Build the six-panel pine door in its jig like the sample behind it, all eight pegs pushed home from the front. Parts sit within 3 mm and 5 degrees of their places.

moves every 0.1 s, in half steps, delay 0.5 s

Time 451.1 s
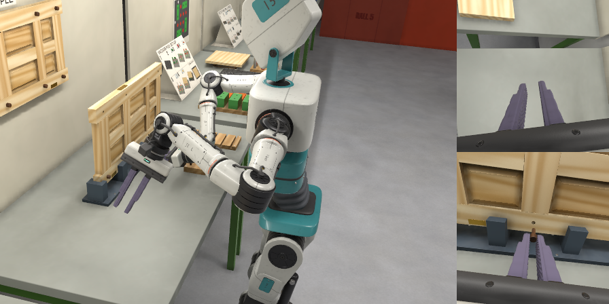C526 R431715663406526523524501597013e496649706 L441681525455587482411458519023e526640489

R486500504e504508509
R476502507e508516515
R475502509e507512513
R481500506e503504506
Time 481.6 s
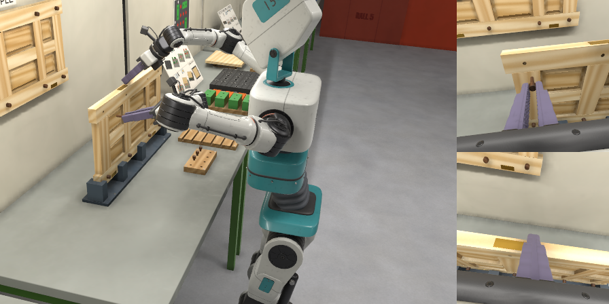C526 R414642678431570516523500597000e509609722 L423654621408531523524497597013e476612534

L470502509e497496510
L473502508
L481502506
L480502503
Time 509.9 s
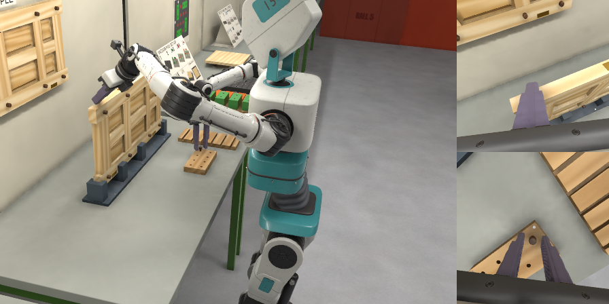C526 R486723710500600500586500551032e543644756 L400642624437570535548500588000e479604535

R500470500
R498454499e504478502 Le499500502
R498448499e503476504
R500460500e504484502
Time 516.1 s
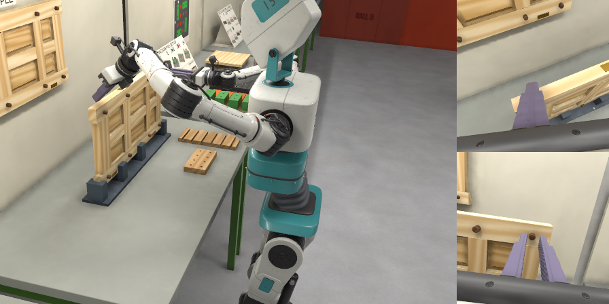C526 R447649741403500524524500597023e579640760 L402639623438571534548500588000e480603535

L566484483
L540492489
hold
L500500500
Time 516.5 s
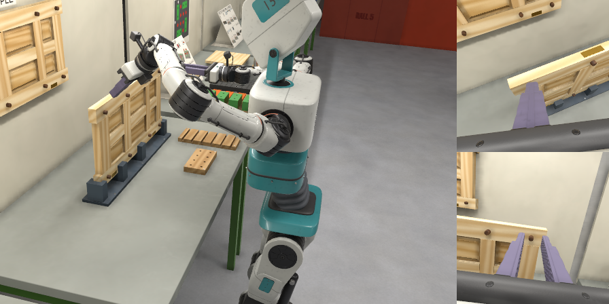C526 R460643738403500524524500597032e592640757 L421632618437570534548500588000e489599525

hold
hold
hold
hold
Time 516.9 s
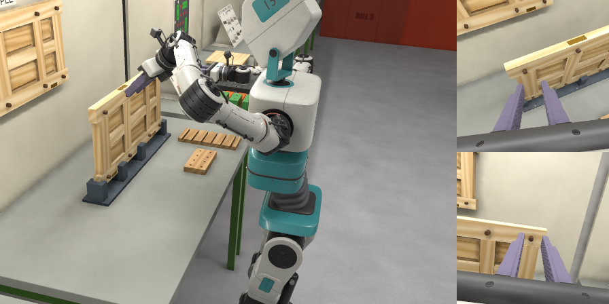C526 R460643738403499524524500597032e592640757 L433630615437570534548500588032e492598521

hold
L502500501
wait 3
R479486475497500489500 L487526502503492511500
R457472450495500479500 L475550505507486524468
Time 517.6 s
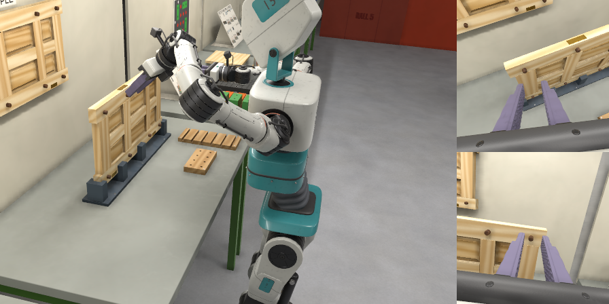C526 R460643738403500524524500597032e591640757 L433630615438571534548500588032e492598521

R440470434494500474500 L464560508513482532500
R435472431494500474500 L458560511515480535500
R432474427494500474500e356458493 L453554516514482537500
R431476429494500474477e363446476 L448548517513482539500
R430476426494500474500 L449538516513484534500
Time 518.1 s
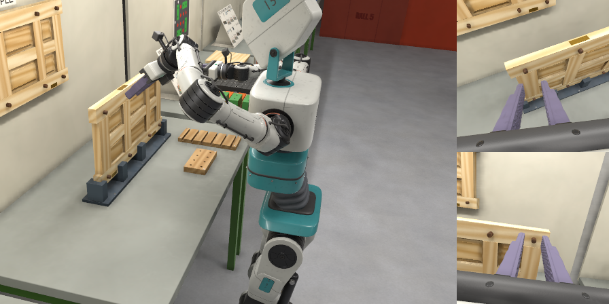C526 R457641735403505524524500597032e588639758 L431633616432566532544501590032e492599521

R431480425492500473468 L454526514513488527500
R432484423492500473500 L473514508508494515500
R434486424494500474500 L492504502
R436492420494498474500
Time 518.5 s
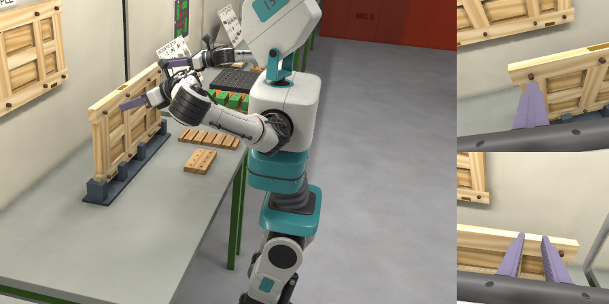C526 R442635719406525523524500597032e559634759 L422646619414543527531502595000e485604525

R441502416492498473500
R450520415493500471500
R463536417495500472500
R480548439494500481500e460498444
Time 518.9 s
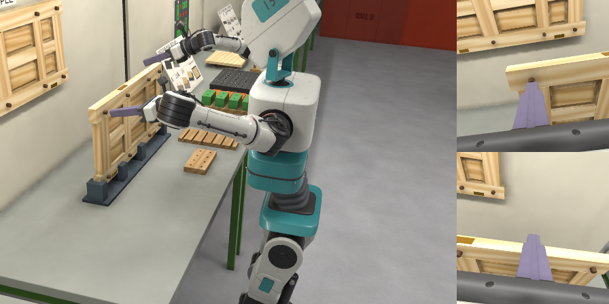C526 R427631703414546522524500597000e531622748 L414651621406526522523500597000e476610534

R495552468497500489500e484510480
R498540490e494514499
R499526497
hold
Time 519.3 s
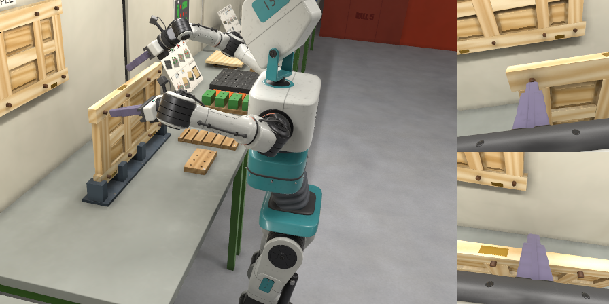C526 R415633684426565518524500597000e512614729 L414651621406526522523500597000e476610534

R500510500
hold
hold
L487502502
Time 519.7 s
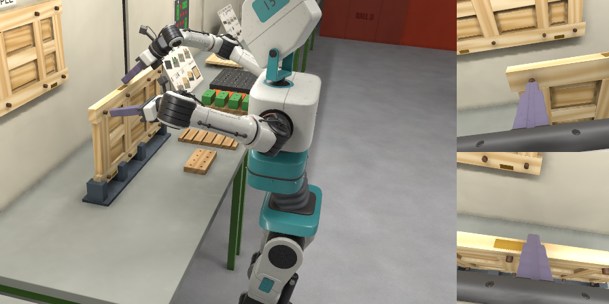C526 R413642678431571517524500597000e506615721 L414651621406526522523500597000e476610534

L477502506
R499510502499500497500 L477502506
L486500504
L497500501
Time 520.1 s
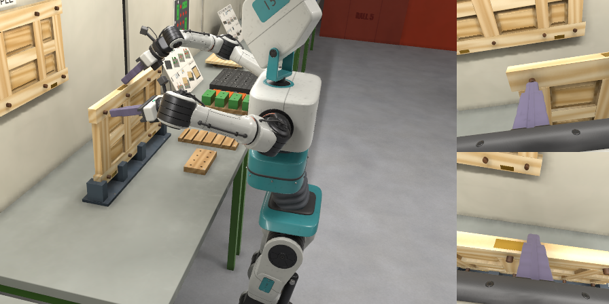C526 R414642677431570517524500597000e506616722 L414651621406526522523500597000e476610534

L505500498
L521500495e505494496
L537500490e508490493
L544500490e506494492
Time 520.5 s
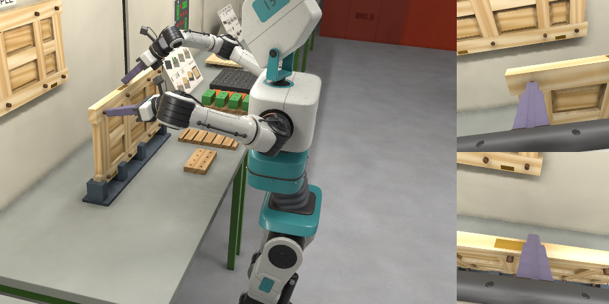C526 R414642677431570517524500597000e506616722 L410651622406526522523500597000e476611535

L540500489499500502500e506494494
L523502494
L507502499
hold
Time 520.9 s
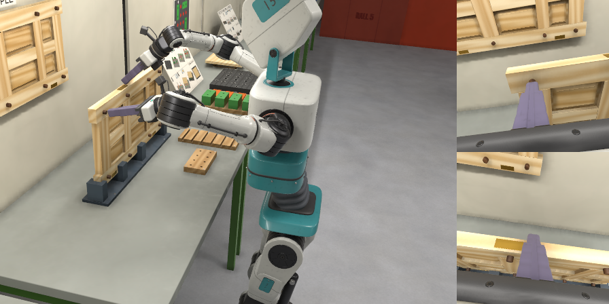C526 R414642677431570517524500597000e506616722 L413651621406526523523500597000e476610534

hold
R499496502 L521490495
R504480502 L542476489501500498532
R517468498 L548466487
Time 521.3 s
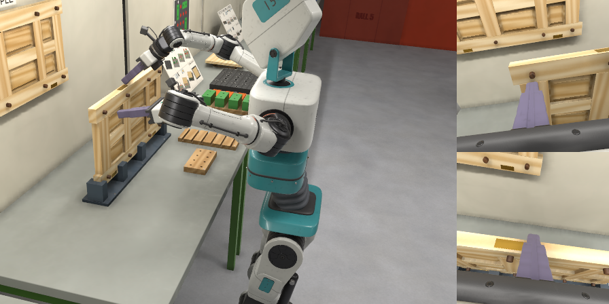C526 R414642677431570517524500597000e506616722 L421651619406525523524500597000e478609533

R534466491 L540464489
R559474486 L522476493
R580480482500500500532
R588478479
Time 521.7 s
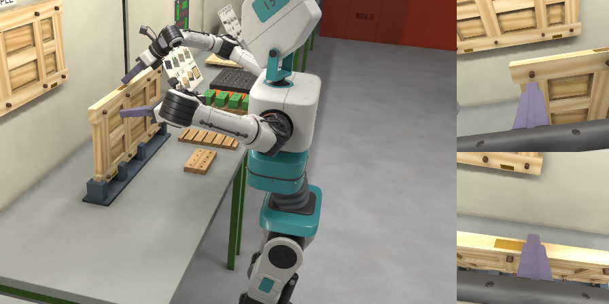C526 R413642677431571517524500597000e506615721 L424650618406526523524500597000e478609533

R588476479e523472512
R578476481
R566482483
R537492490
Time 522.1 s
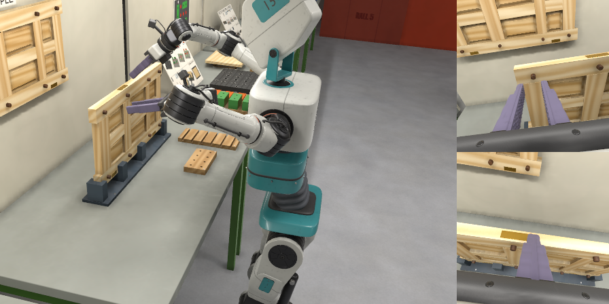C526 R424635675431570517524500597000e509612723 L431643617406526523524500597032e481605530

R513496498
hold
L502500501
hold
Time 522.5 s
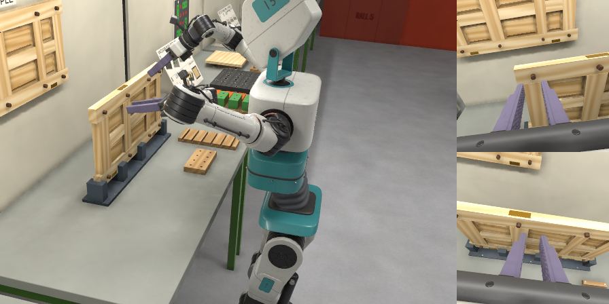C526 R442630671431570517523500597032e513607726 L431643617406526523523500597032e481605530

hold
hold
hold
hold
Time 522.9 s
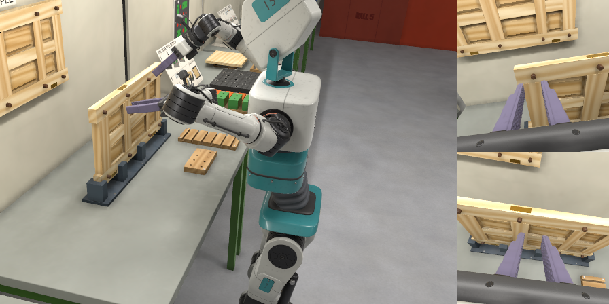C526 R445629670431571517524500597032e514606726 L431644617406526523523500597032e481605530

hold
hold
hold
hold
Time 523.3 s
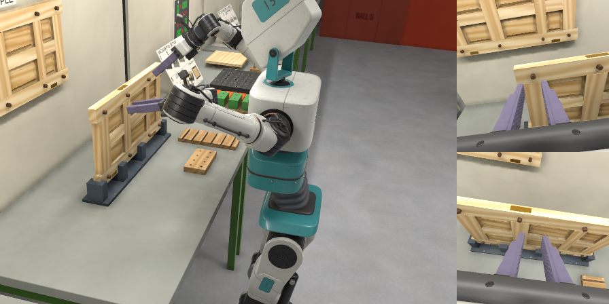C526 R445629670431571517524500597032e514606726 L431644617406526523523500597032e481605530

hold
hold
hold
hold
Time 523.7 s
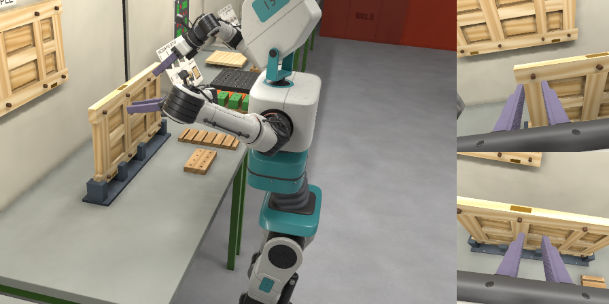C526 R445629670431571517524500597032e514606726 L431644617406526523523500597032e481605530

done
